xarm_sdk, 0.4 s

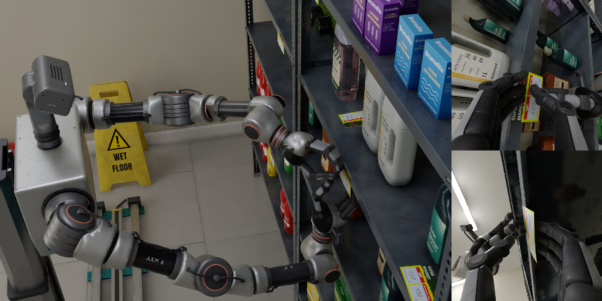R 763 -278 1238, 26 2 96, 96 -10 -26, 40, tips 0 -29 145, 23 25 147, 0 28 147, -23 25 147. L 744 -281 1293, 64 -69 -32, -49 -5 -87, 7, tips 0 13 145, 23 -11 147, 0 -11 146, -23 -8 146. Base. Camera 218 -1418 2306, 17 78 -60, 96 -26 -6
right.set_servo_cartesian([763.1, -278.1, 1237.6, -15.0, -2.5, -95.0])
right.set_gripper_position(267)
right.move_thumb(0.0, -29.2, 145.1)
right.move_index(23.0, 24.6, 146.9)
right.move_middle(0.0, 28.1, 146.5)
right.move_ring(-23.0, 24.7, 146.9)
left.set_servo_cartesian([744.4, -280.6, 1293.1, -110.4, -21.7, -129.4])
left.set_gripper_position(46)
left.move_thumb(0.0, 13.2, 144.9)
left.move_index(23.0, -11.2, 146.6)
left.move_middle(0.0, -11.3, 146.2)
left.move_ring(-23.0, -8.4, 145.7)
base.move(0.0, 0.0, 0.0)

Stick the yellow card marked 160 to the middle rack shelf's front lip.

right.set_servo_cartesian([765.2, -278.6, 1235.9, -15.2, -2.5, -95.0])
right.set_gripper_position(443)
right.move_thumb(0.0, -42.7, 145.1)
right.move_index(23.0, 41.1, 146.9)
right.move_middle(0.0, 40.8, 146.5)
right.move_ring(-23.0, 41.2, 146.9)
left.set_servo_cartesian([748.9, -280.4, 1291.3, -110.5, -21.6, -129.5])
left.set_gripper_position(49)
left.move_thumb(0.0, 12.7, 144.6)
left.move_index(23.0, -11.7, 146.4)
left.move_middle(0.0, -11.7, 146.4)
left.move_ring(-23.0, -26.0, 150.8)
base.move(0.0, -0.2, 0.0)
